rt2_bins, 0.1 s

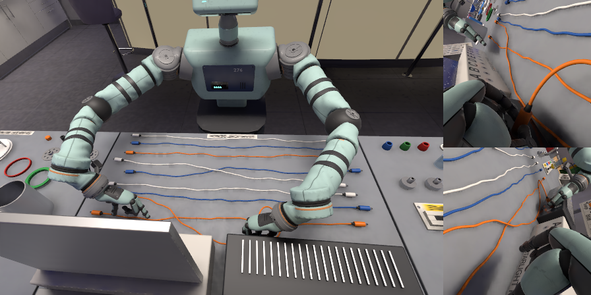R 621 -254 57, 26 0 -97, 2 100 1, 61, tips 13 -11 103, 13 89 104, 5 37 62. L 662 101 39, 28 -2 -96, 7 100 0, 3, tips 17 -27 90, 16 -47 92, 6 -38 53. Base. Camera 858 60 634, -65 -10 -75, -8 99 -6

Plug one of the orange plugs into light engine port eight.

0 128 128 128 128 128 128 62 128 128 128 128 128 128 128 128 128 128 128 128 128 128 128 255 128 128 128 128 128 128 128 128 128 128 128 128
